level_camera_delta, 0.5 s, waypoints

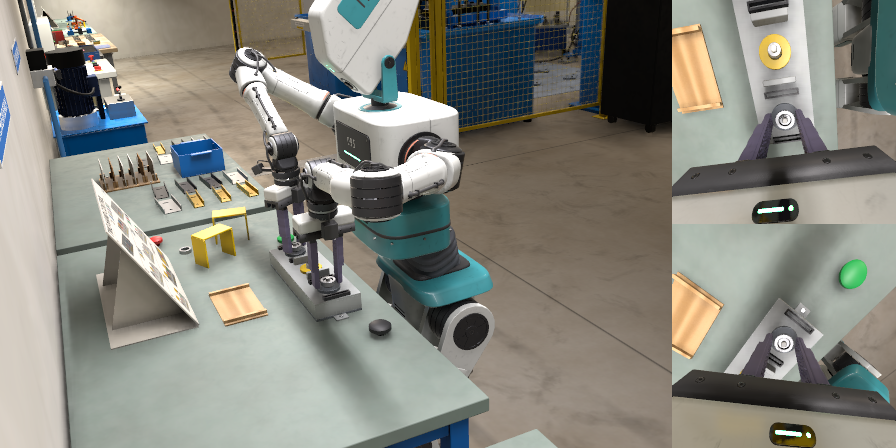R -161 687 1613, 0 100 0, 61 0 79, 42. L -75 688 1400, -3 100 9, 93 0 38, 43. Base. Camera 1606, -3 37 93, 100 8 0

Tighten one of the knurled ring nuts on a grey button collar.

R500499500500444500500 L501498499491489496498 B500500500
